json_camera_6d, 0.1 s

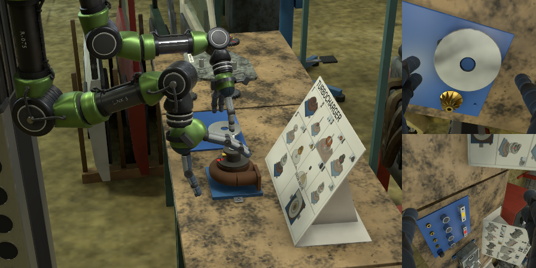R 45 84 1535, 66 71 26, 75 -63 -19, 126, tips 0 -75 146, 12 74 147, -12 74 147. L 73 -51 2082, 2 88 48, 29 45 -84, 118, tips 0 68 145, 12 -67 146, -12 -67 146. Base. Camera 1028, -2 -88 -48
{"right": {"position": [0.045, 0.084, 1.535], "rotation": [-0.028, -0.320, 0.947, 0.751, -0.632, -0.191], "gripper": 0.126, "thumb": [0.000, -0.075, 0.146], "index": [0.012, 0.074, 0.147], "middle": [-0.012, 0.074, 0.147]}, "left": {"position": [0.073, -0.051, 2.082], "rotation": [0.956, -0.159, 0.246, 0.291, 0.452, -0.843], "gripper": 0.118, "thumb": [0.000, 0.068, 0.145], "index": [0.012, -0.067, 0.146], "middle": [-0.012, -0.067, 0.146]}, "base": [0.000, 0.000, 0.000]}

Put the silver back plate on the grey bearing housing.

{"right": {"position": [0.045, 0.084, 1.535], "rotation": [-0.028, -0.320, 0.947, 0.751, -0.632, -0.191], "gripper": 0.126, "thumb": [0.000, -0.075, 0.146], "index": [0.012, 0.074, 0.147], "middle": [-0.012, 0.074, 0.147]}, "left": {"position": [0.074, -0.035, 2.091], "rotation": [0.956, -0.158, 0.246, 0.292, 0.451, -0.843], "gripper": 0.118, "thumb": [0.000, 0.068, 0.145], "index": [0.012, -0.067, 0.146], "middle": [-0.012, -0.067, 0.146]}, "base": [0.000, 0.000, 0.000]}
